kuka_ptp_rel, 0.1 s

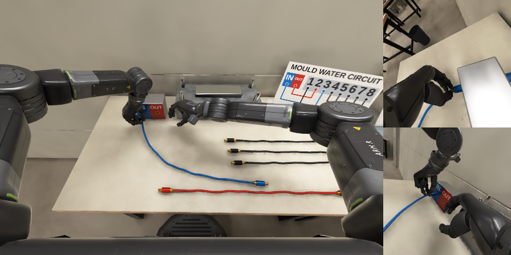R joints 74 28 -98 93 -136 19 -123, 498 69 90, 4 47 -88, 73 60 34, 34, tips 14 23 125, 24 71 125, 6 72 125, -10 40 66, -21 39 60. L joints 92 29 -115 75 -93 86 -25, 525 237 56, 10 -24 -96, 29 -92 26, 4, tips 14 -36 124, 24 -54 125, 6 -56 126, -10 -41 63, -21 -39 57. Torso joints 365. Base. Head 0 52. Camera 70 1 590, 61 0 -79, 0 -100 0

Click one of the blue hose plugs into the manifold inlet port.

L: PTP_REL {A1 -0.02, A2 -0.13, A3 0.04, A4 -0.48, A5 0.05, A6 0.02, A7 -0.37}
L: GRIP(0.0)
